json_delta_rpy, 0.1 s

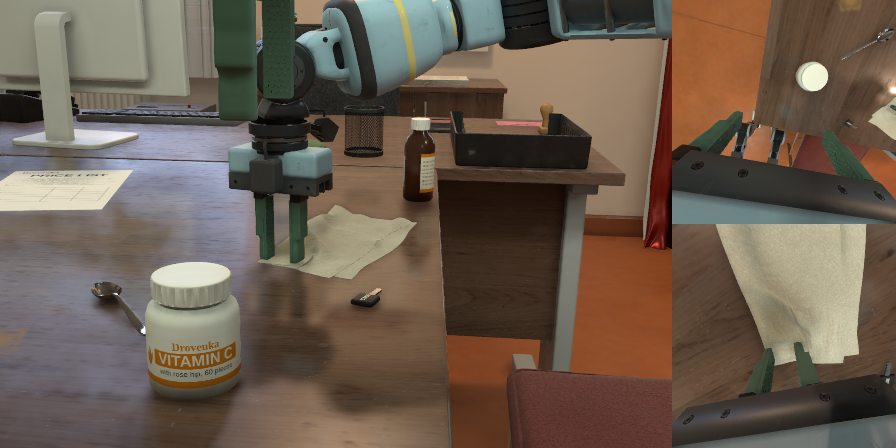R 538 -443 14, -1 1 -100, -96 29 1, 28. L 481 -73 236, 0 0 -100, 0 -100 0, 110. Camera 378 409 283, 11 -96 -26, -99 -11 1

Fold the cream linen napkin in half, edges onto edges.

{"right": {"position": {"x": -2.7, "y": 0.8, "z": -0.1}, "grip": 0.40}}
